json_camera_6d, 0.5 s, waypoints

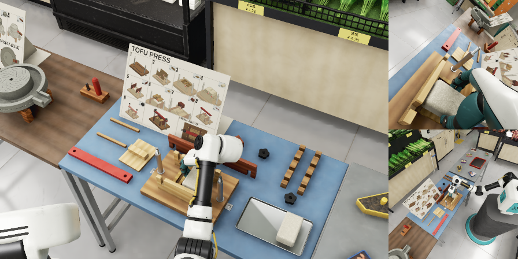R 5 154 1358, 4 65 76, -87 -36 35, 51, tips 15 12 124, 24 78 125, 7 79 125, -10 43 56, -22 41 51. Base. Camera 1228, -4 -65 -76
{"arm": {"position": [0.005, 0.154, 1.358], "rotation": [-0.500, 0.672, -0.547, -0.865, -0.358, 0.352], "gripper": 0.051, "thumb": [0.015, 0.012, 0.124], "index": [0.024, 0.078, 0.125], "middle": [0.007, 0.079, 0.125], "ring": [-0.010, 0.043, 0.056], "little": [-0.022, 0.041, 0.051]}, "base": [0.000, 0.000, 0.000]}

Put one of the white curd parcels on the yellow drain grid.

{"arm": {"position": [0.007, 0.171, 1.377], "rotation": [-0.500, 0.673, -0.545, -0.865, -0.358, 0.352], "gripper": 0.037, "thumb": [0.016, 0.036, 0.120], "index": [0.023, 0.066, 0.123], "middle": [0.006, 0.066, 0.122], "ring": [-0.011, 0.043, 0.055], "little": [-0.021, 0.041, 0.052]}, "base": [0.000, 0.000, 0.000]}
